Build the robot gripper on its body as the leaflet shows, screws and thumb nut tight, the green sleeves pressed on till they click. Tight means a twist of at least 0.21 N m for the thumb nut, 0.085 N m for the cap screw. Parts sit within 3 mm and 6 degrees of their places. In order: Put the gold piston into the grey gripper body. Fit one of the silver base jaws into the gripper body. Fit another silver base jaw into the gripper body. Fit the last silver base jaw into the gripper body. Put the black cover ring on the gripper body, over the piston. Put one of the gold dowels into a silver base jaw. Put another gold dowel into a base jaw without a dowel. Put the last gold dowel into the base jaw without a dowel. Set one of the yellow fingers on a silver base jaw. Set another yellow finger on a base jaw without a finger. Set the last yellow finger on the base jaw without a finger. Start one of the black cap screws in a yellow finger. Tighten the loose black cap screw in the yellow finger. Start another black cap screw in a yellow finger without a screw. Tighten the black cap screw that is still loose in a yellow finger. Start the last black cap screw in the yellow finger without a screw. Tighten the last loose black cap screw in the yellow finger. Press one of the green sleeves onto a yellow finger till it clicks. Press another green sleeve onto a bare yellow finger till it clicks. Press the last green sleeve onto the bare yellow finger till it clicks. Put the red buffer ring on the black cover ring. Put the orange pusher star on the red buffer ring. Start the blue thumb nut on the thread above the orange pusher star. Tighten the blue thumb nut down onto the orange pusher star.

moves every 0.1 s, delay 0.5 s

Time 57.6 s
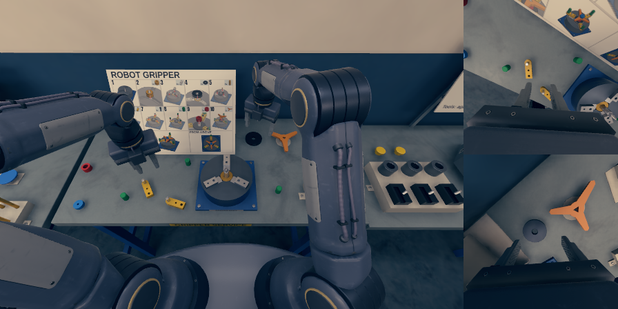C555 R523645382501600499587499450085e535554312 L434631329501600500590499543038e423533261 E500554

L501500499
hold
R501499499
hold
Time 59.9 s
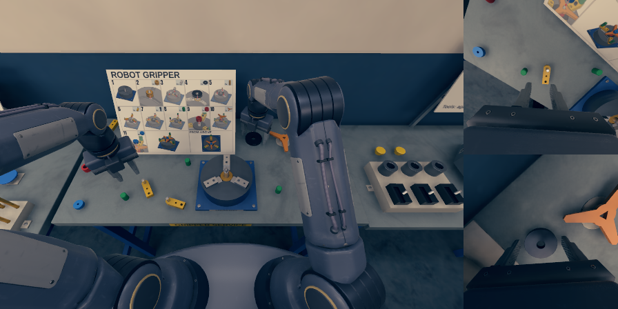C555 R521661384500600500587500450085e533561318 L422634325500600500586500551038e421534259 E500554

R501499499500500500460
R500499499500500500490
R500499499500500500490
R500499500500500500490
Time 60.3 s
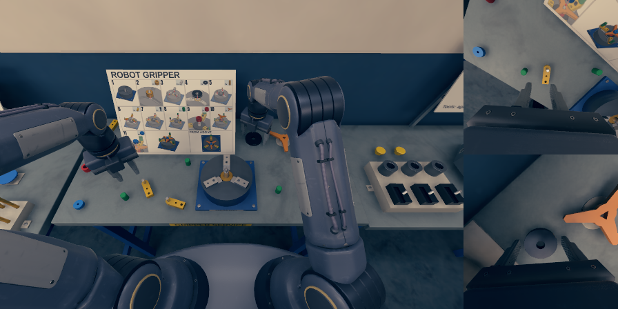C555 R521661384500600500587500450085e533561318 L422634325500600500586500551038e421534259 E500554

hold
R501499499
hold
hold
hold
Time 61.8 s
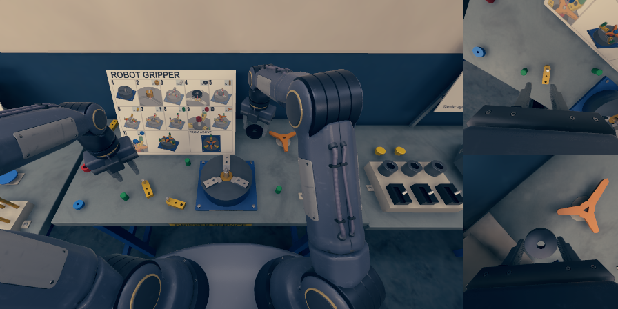C555 R521645382500600501588500453067e535553312 L422634325500600500586500551038e421534259 E500554

R476490456500487500500
R471489457500487500500
R468489460500487500500
R469492464499488500500
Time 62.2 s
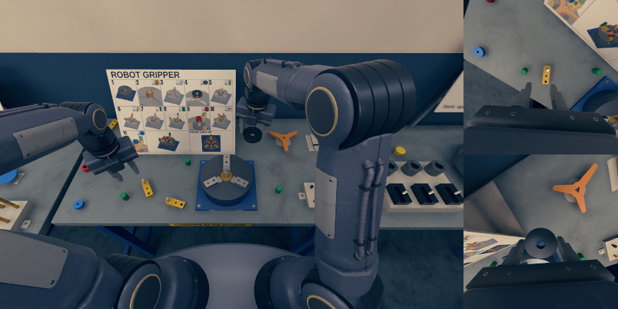C555 R516634365500600501594500467067e537541297 L422634326500600500586500551038e421534259 E500554

R476500472499491500500
R485507481500494500500
R493508491500497500500
R498505496
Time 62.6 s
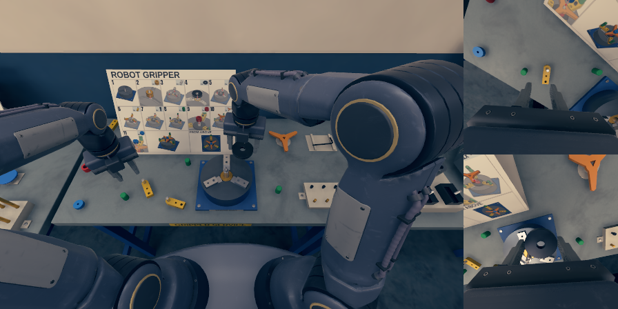C555 R506630346500600501599500486067e539535285 L422634326500600500586500551038e421534259 E500554

hold
R501500499
hold
hold
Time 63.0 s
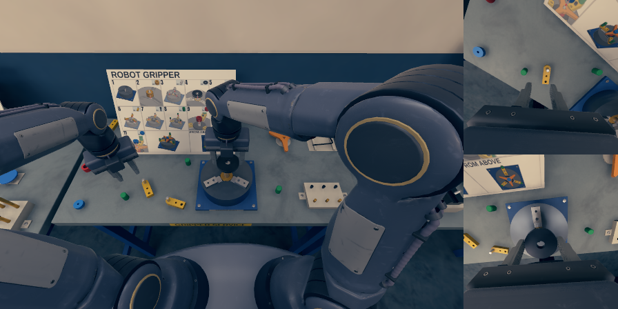C555 R495630334500600500600500499067e538534280 L422634326500600500586500551038e421534259 E500554

R501503500
R501507499
R501512499
R501514499
R501515499
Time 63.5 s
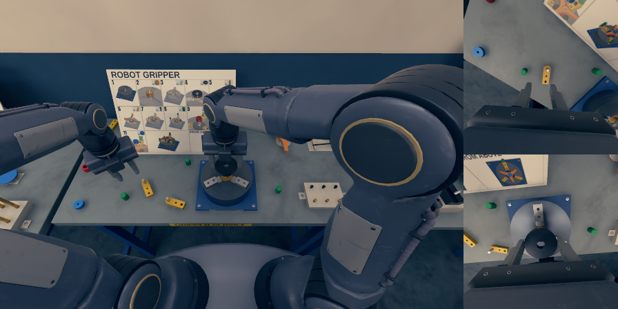C555 R495632333500600500600500500067e537534280 L422634326500600500586500551038e421534259 E500554

R500515499
R500515499
R501514499
R501510499
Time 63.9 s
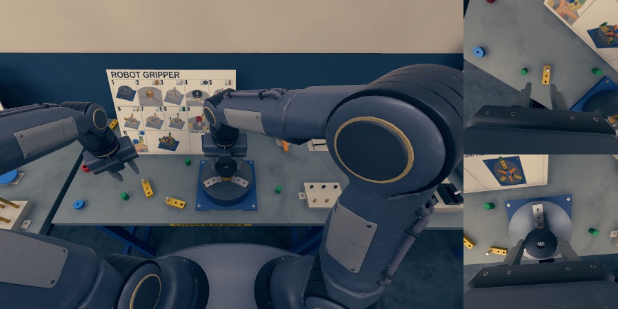C555 R495635334500600500600500500067e536534281 L422634326500600500586499551038e421534259 E500554

R501508499500500500510
R501504499500500500509
hold
hold
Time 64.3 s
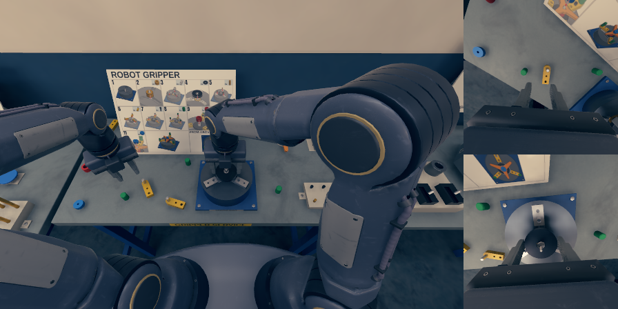C555 R495642334500600500600500500067e533536284 L422634326500600500586499551038e421534259 E500554

hold
hold
hold
hold
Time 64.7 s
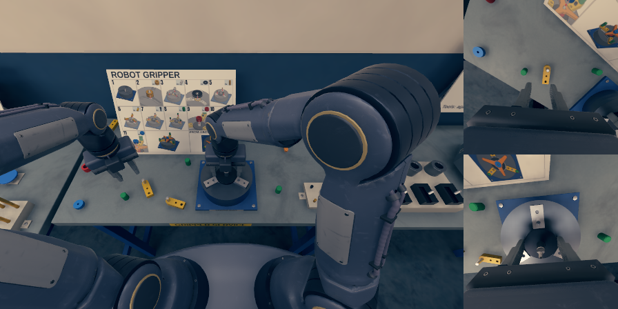C555 R495645334500600500600500500067e532537286 L422634326500600500586499551038e421534259 E500554

R501485499
R503470498
R514461496
R526462493500500500460
R539475489500500500460
R548488486500500500460
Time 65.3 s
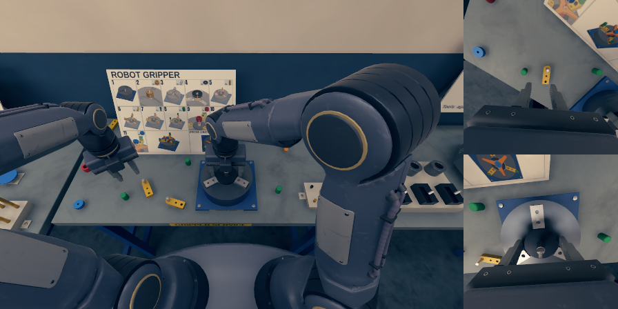C555 R495645333500600500600500500076e532537286 L422634326500600500586500551038e421534259 E500554

R552501486500500500460
R552508487500500500468
R551512486
R550512486
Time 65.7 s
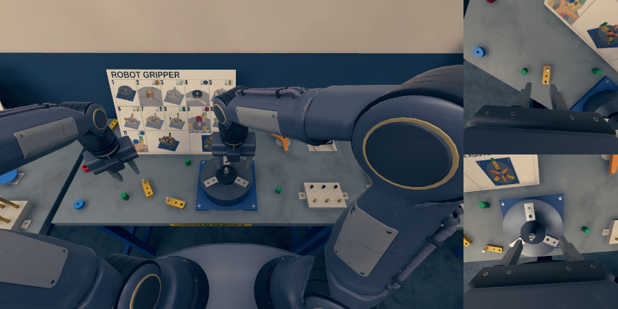C555 R502630332500600500600500500076e541533279 L422634326500600500586499551038e421534259 E500554

R552513486 L500499499
R552513486
R551513486
R549513486
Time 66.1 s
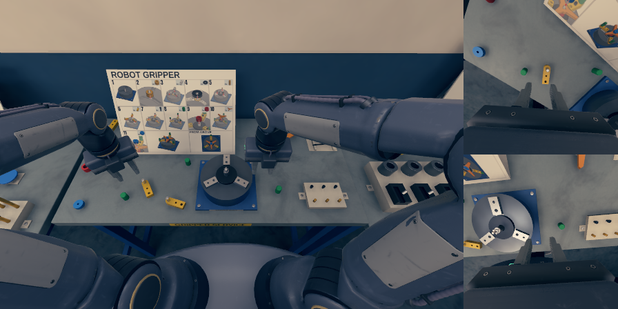C555 R523631327499600500600501500036e558531271 L422634326500600500586499551038e421534259 E500554

R547515487
R542517489
R528520492
R514522496
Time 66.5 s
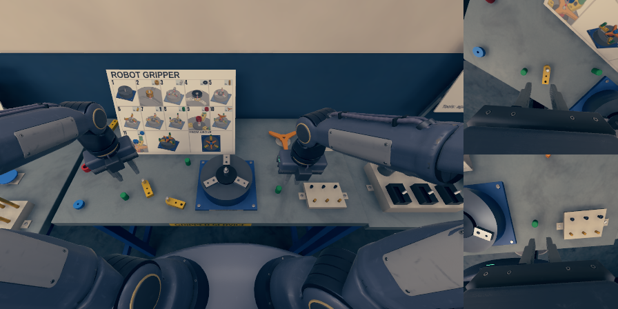C555 R545636321499600500600501500023e570532264 L422634326500600500586500551038e421534259 E500554

R505517498
R501508499
R500502499
hold
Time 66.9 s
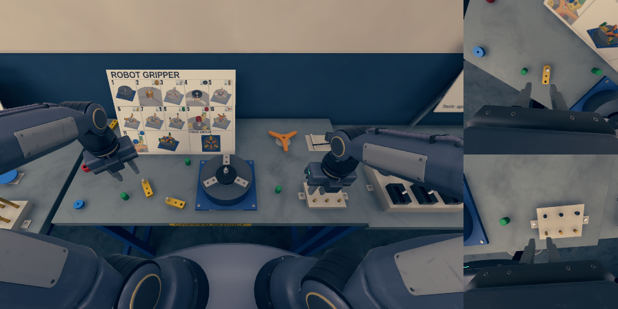C555 R564643317499600500600501500023e576533259 L422634326500600500586500551038e421534259 E500554

hold
hold
hold
R499499500
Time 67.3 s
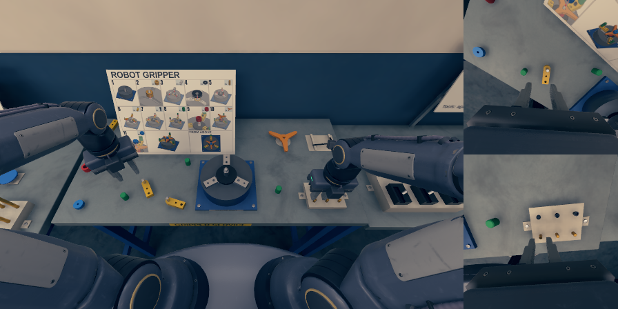C555 R566650316500600500600500500023e573533264 L422634326500600500586500551038e421534259 E500554

hold
R499500499
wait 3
R501507499e492499509
R501514499
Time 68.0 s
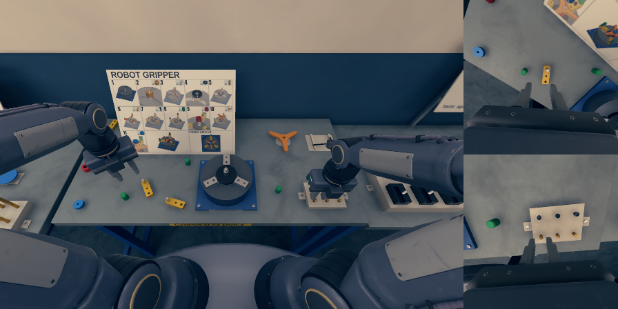C555 R565650316500600500600500500023e573533264 L422634326500600500586500551038e421534259 E500554

R501515499
R501513499500500500500
R501507499
R500502499
hold
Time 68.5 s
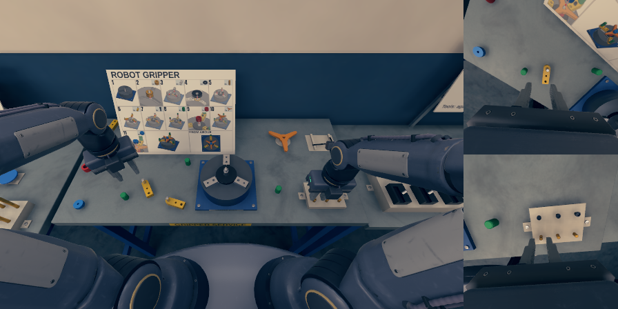C555 R566652316500600500600500500023e571532266 L422634326500600500586500551038e421534259 E500554

R500499499500500500478
R500500499
hold
hold
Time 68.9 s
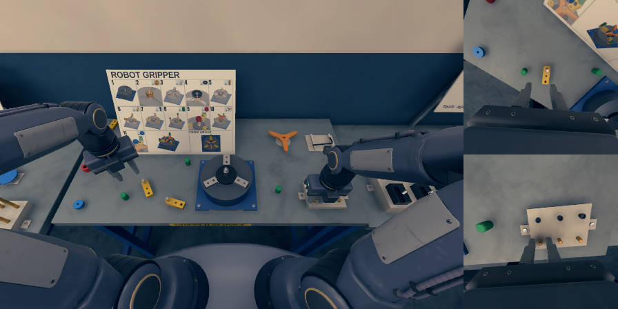C555 R566656316500600500600500500023e568533272 L422634326500600500586500551038e421534259 E500554

hold
hold
hold
hold
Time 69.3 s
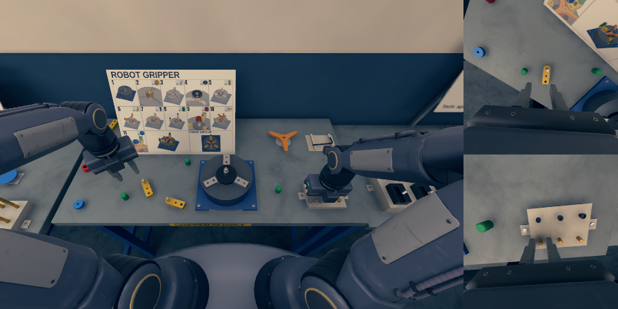C555 R566656316500600500600500500023e568533272 L422634326500600500586500551038e421534259 E500554

R500484499
R497469500
R482465502
R465471505
R452479509
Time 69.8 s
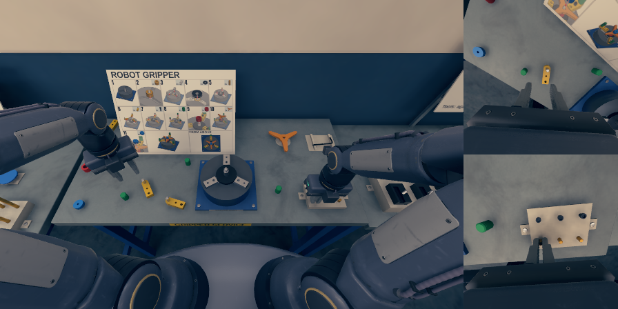C555 R566656316500600500600500500007e568533272 L422634326500600500586500551038e421534259 E500554

R446487509
R445491509
R444491509
R444491509
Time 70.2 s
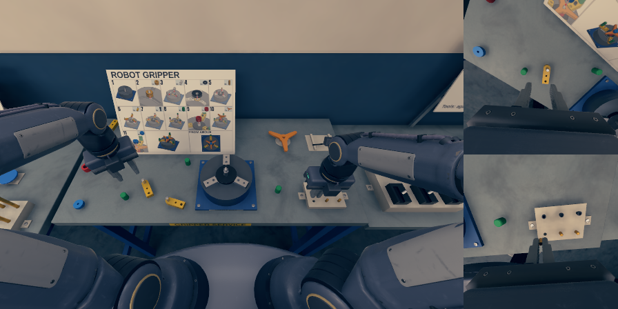C555 R561645317500600500600500500007e573532262 L422634326500600500586500551038e421534259 E500554

R444491510
R446492509e464500514
R447493509
R458500507
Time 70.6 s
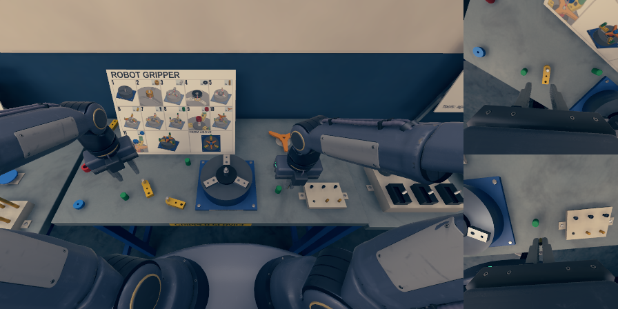C555 R538639321501600500600499500007e566531266 L422634326500600500586500551038e421534259 E500554

R472507504
R486509502
R496506500
hold
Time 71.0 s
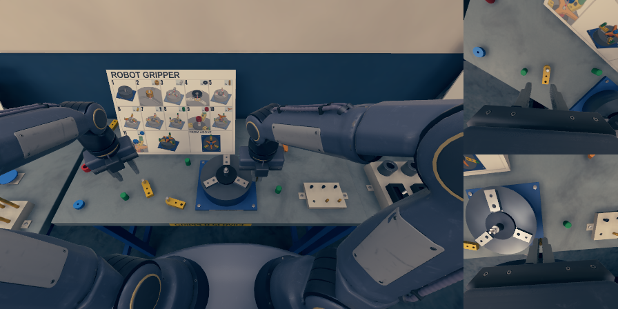C555 R515636325501600500600499500007e552531273 L422634326500600500586500551038e421534259 E500554

hold
hold
hold
hold
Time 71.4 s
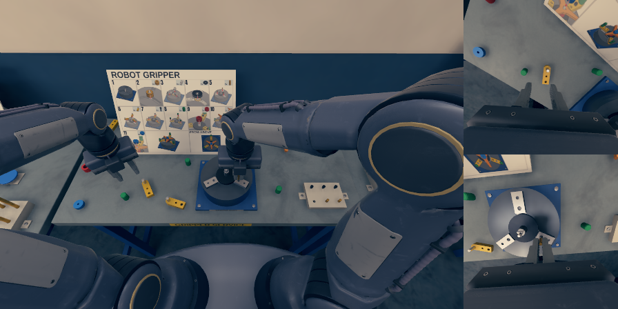C555 R504638327500600500600500500007e542532277 L422634326500600500586500551038e421534259 E500554

R502500499
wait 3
R501500499
R501502499
R501504499
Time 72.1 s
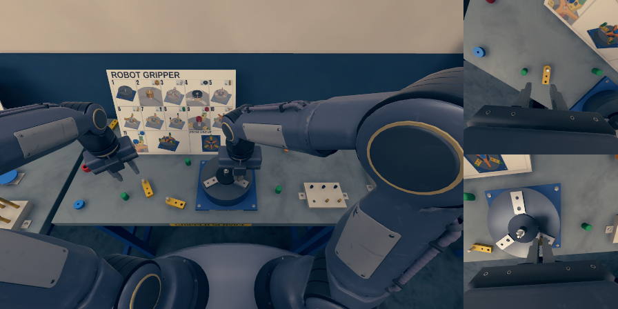C555 R504639327500600500600500500007e542532277 L422634326500600500586500551038e421534259 E500554

R501504499
R501502499
R501502499
R501502499
R501503499
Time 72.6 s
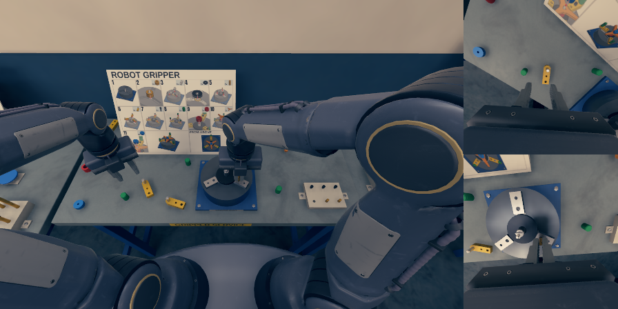C555 R505640327500600500600500500007e542532278 L422634326500600500586500551038e421534259 E500554

R500504499
R500505499
hold
R501501499
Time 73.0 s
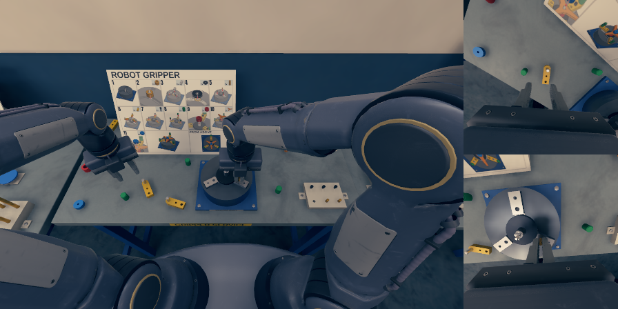C555 R505641327500600500600500500007e541533278 L422634326500600500586500551038e421534259 E500554

hold
hold
R501500499500500500510
hold
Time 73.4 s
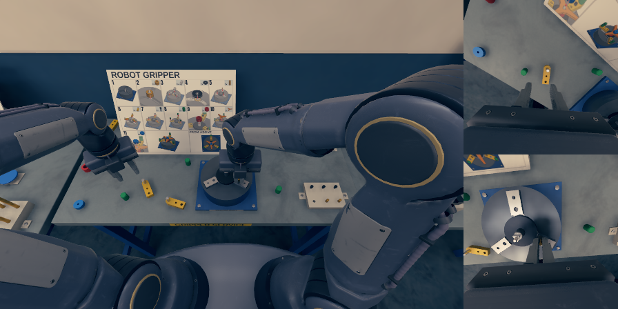C555 R505643327500600500600500500007e540533279 L422634326500600500586500551038e421534259 E500554

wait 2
R500497499
R502485499
R507475499501500500506
R524480496
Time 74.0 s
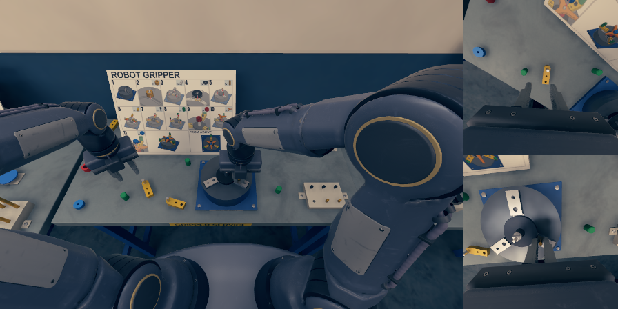C555 R505643327500600500600500500016e540533279 L422634326500600500586500551038e421534259 E500554

R542492493500500500500
R551502492
R552505492
R553506492
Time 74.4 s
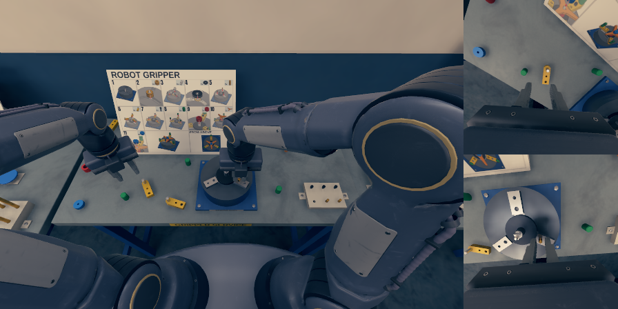C555 R505639327500600500600500500022e541533278 L422634326500600500586500551038e421534259 E500554

R552506491
R552507491
R552507492
R552506492
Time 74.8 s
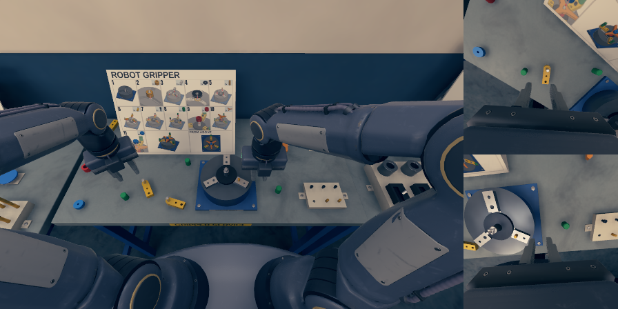C555 R522637325500600500600500500023e554531272 L422634326500600500586499551038e421534259 E500554

R551506492
R552506492
R552506492
R552506492
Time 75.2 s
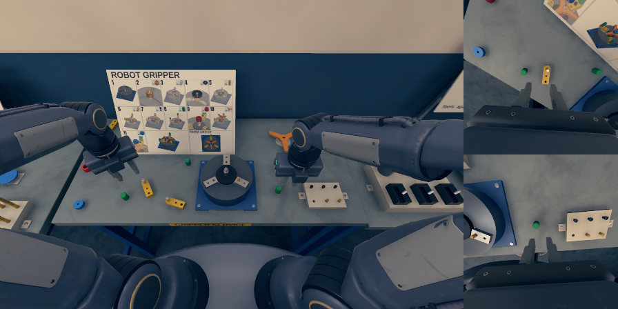C555 R544640322499600500600501500023e566531266 L422634326500600500586499551038e421534259 E500554

R551507492
R537511494
R523515497
R511512499
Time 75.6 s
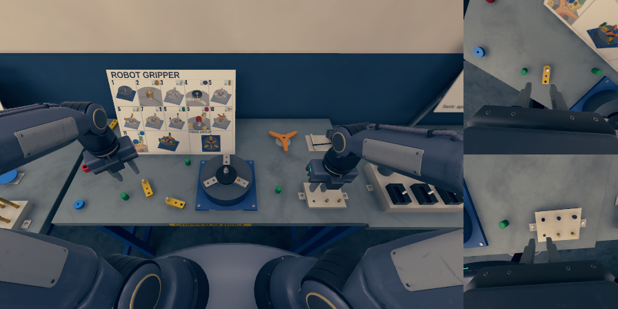C555 R566642319499600500600501500023e574533260 L422634326500600500586500551038e421534259 E500554

R503506499
R500502499
hold
hold
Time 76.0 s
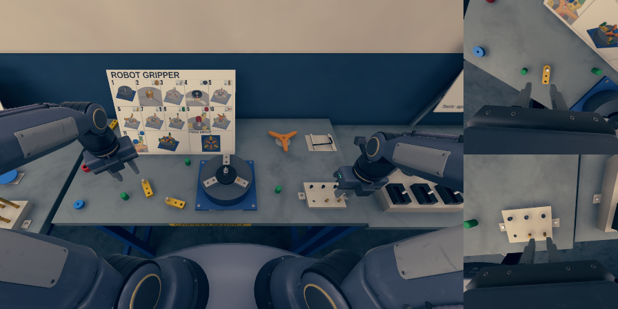C555 R584647316499600500600501500023e576533260 L422634326500600500586500551038e421534259 E500554

hold
hold
R499499499
hold
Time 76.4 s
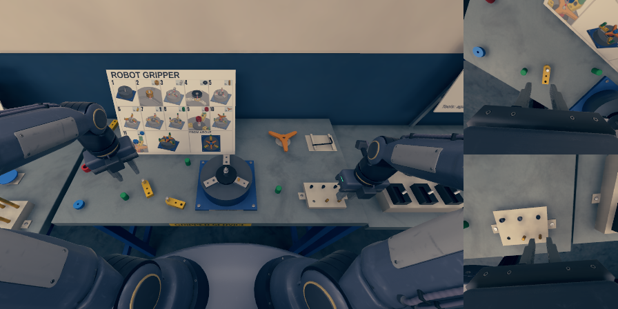C555 R586650316500600500600500500023e575533264 L422634326500600500586500551038e421534259 E500554

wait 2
R500507499
R500514499e491501520
R499517499
R499513499
R500508499
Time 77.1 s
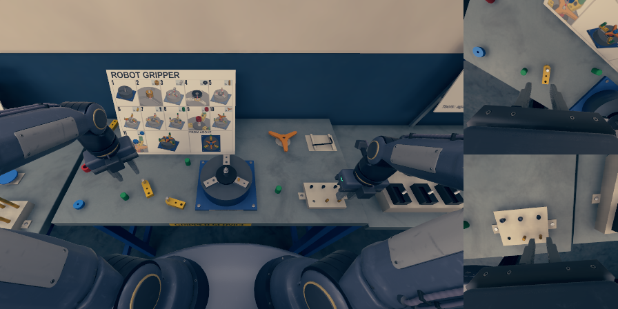C555 R586649316500600500600500500023e575533264 L422634326500600500586500551038e421534259 E500554

hold
hold
R500499499500500500478
hold
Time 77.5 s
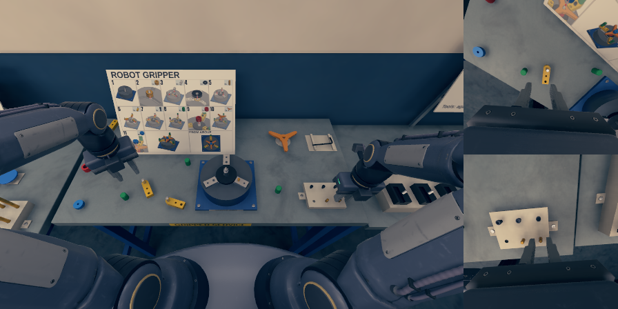C555 R586654316500600500600500500023e572533270 L422634326500600500586500551038e421534259 E500554

hold
hold
hold
hold
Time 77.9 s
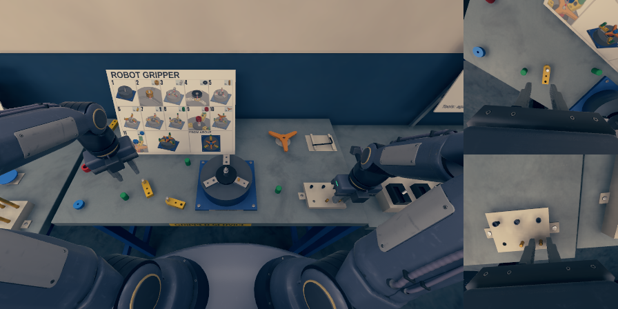C555 R586656316500600500600500500023e571534273 L422634326500600500586500551038e421534259 E500554

hold
hold
hold
hold
R500485499
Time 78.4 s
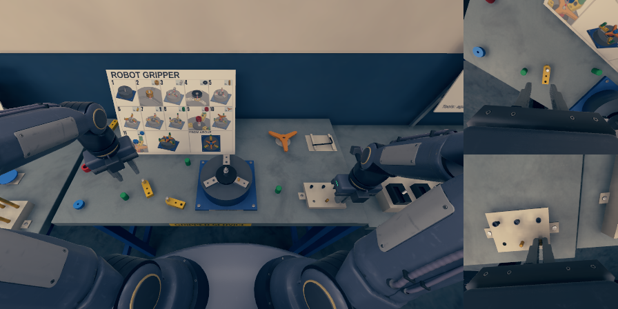C555 R586656316500600500600500500007e571534273 L422634326500600500586500551038e421534259 E500554

R497470500
R483466504
R467473509
R456481514
R450490515
R447494515
R447494515
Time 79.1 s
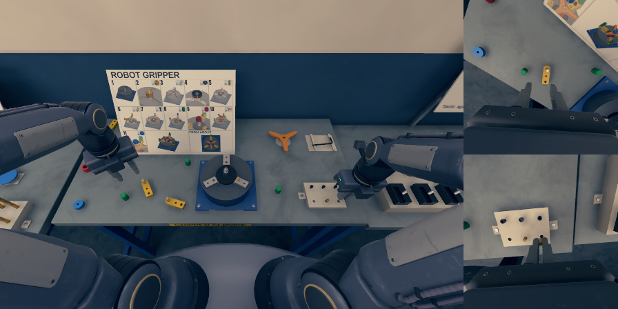C555 R584649316500600500600500500007e573533265 L422634326500600500586500551038e421534259 E500554

R447494516
R447494516
R448494515
R448494515
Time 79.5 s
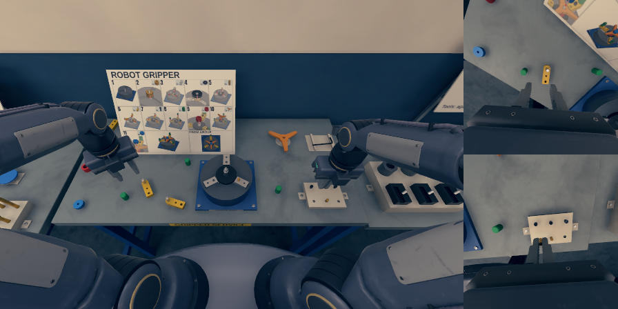C555 R566642322501600500600499500007e573532262 L422634326500600500586500551038e421534259 E500554

R448494516e465502517
R447494516
R447494516
R449494515
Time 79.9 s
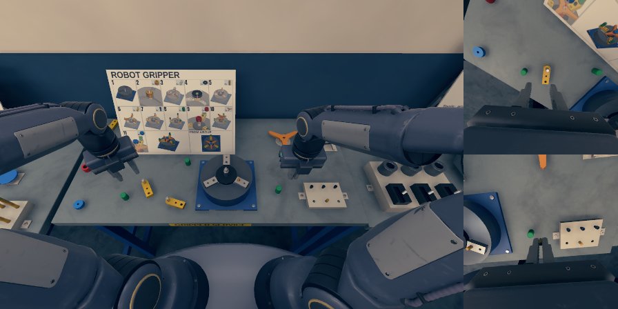C555 R543639329501600500600499500007e563531270 L422634326500600500586500551038e421534259 E500554

R449494516
R450495515
R460503512
R475509507
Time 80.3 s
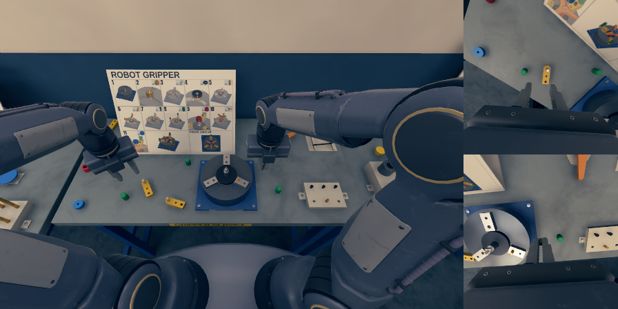C555 R520637336501600500600499500007e549532278 L422634326500600500586500551038e421534259 E500554

R489509503
R497506501
hold
hold
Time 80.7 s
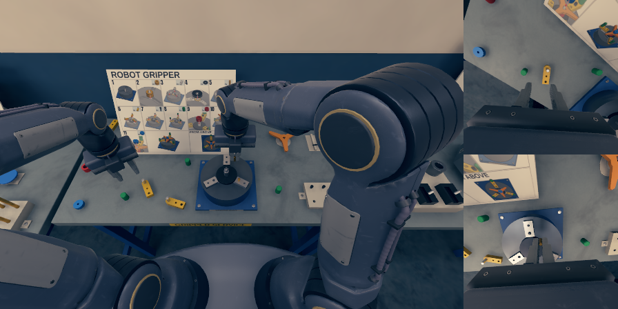C555 R499635343500600500600500500007e535536284 L422634326500600500586500551038e421534259 E500554

hold
hold
hold
R502499498
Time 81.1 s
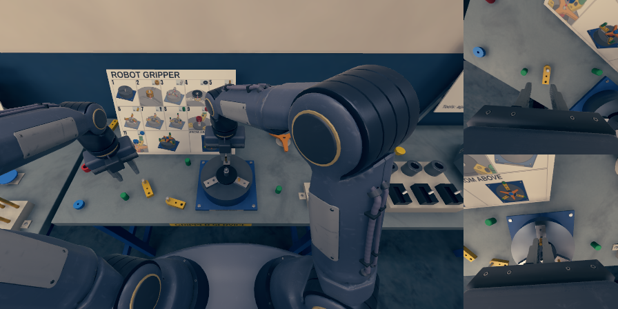C555 R494639344500600500600500500007e529538287 L422634326500600500586500551038e421534259 E500554

hold
R502499499
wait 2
R501500499
R501502499
R501504499
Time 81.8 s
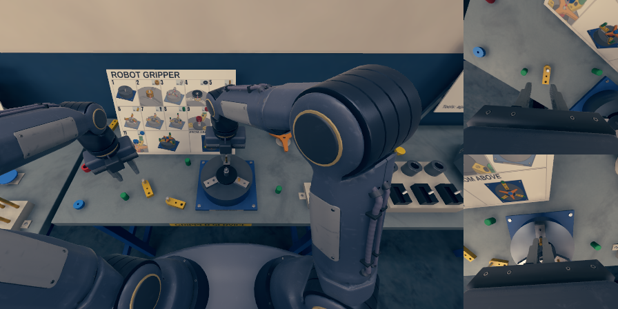C555 R495639344500600500600500500007e529538287 L422634326500600500586499551038e421534259 E500554

R501504499
R501502499
R501502499
R501502499
R501503499
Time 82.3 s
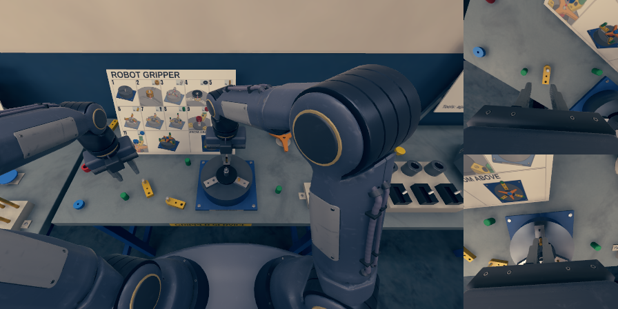C555 R495639344500600500600500500007e529538288 L422634326500600500586499551038e421534259 E500554

R501504499
R501504499
R501504499
R501503499
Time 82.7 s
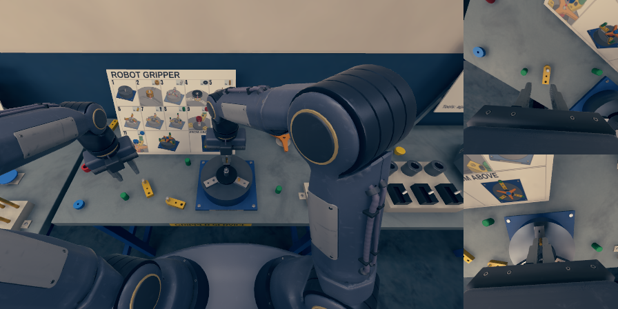C555 R495641344500600500600500500007e529539288 L422634326500600500586499551038e421534259 E500554

hold
hold
R501499499500500500510
hold
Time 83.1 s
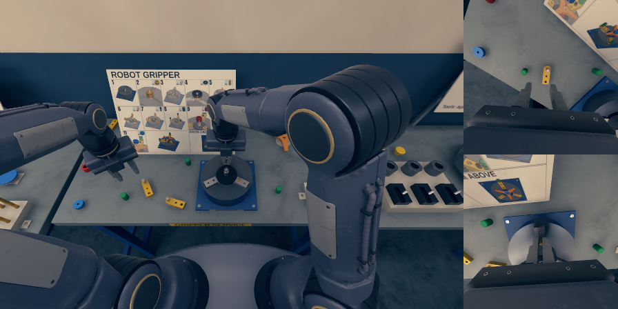C555 R495642344500600500600500500007e528539289 L422634326500600500586500551038e421534259 E500554

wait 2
R501497499
R502485498
R507475496500500500506
R524480491
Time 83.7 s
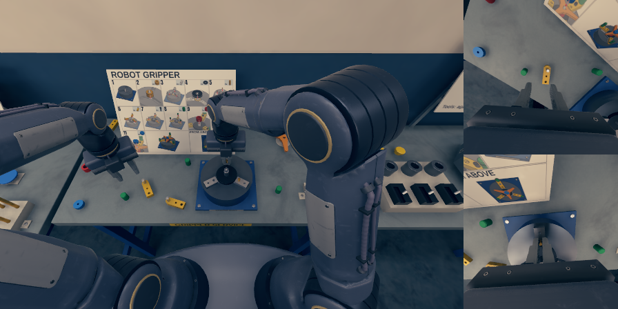C555 R495643344500600500600500500012e528539289 L422634326500600500586499551038e421534259 E500554

R543493485
R553502481
R553505480
R552506481
